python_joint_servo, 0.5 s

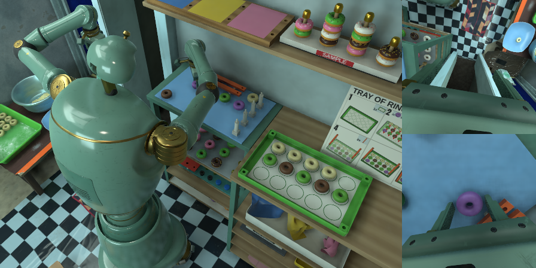R joints 93 -6 -76 45 109 -114 131, 616 21 24, 0 0 -100, 69 72 0, 66. L joints 140 84 -109 117 148 -130 80, 407 421 169, 0 0 -100, 1 100 0, 110. Torso joints 219. Base. Camera -355 -700 1105, 51 38 -77, 56 -83 -3
right.servo_j([1.622, -0.103, -1.327, 0.794, 1.909, -1.986, 2.288])
right.gripper.move(0.066)
left.servo_j([2.452, 1.470, -1.911, 2.036, 2.589, -2.274, 1.396])
left.gripper.move(0.110)
torso.move(0.219)
base.move(0.000, 0.000, 0.000)

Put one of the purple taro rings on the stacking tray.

right.servo_j([1.639, -0.096, -1.319, 0.809, 1.931, -2.006, 2.305])
right.gripper.move(0.048)
